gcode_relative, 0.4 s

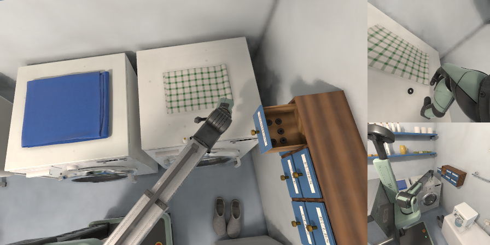R 649 649 97, 13 -6 -99, 36 93 0, 19, tips 17 23 106, 17 71 108, 6 43 74, -10 40 66. Camera 495 321 1034, -2 32 -95, 99 -11 -6

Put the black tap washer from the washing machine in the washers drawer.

G91 G1 X1.0 Y7.0 Z-22.9 A1.3 B3.3 C-1.3 S19.3
